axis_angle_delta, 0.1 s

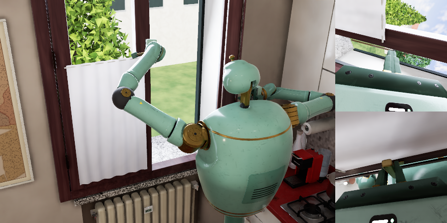R 277 -171 1620, -16 99 0, 0 0 -100, 18. L 545 213 1849, 94 -21 -27, 25 -13 96, 0. Camera -1183 898 2423, 82 -38 -44, -42 -91 0

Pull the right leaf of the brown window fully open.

right position: -1.7 -4.5 0.1; rotation: 0.24 -0.02 0.97 2.1; gripper: 0.0
left position: -0.1 -0.1 0.1; rotation: 0.58 -0.15 0.80 0.1
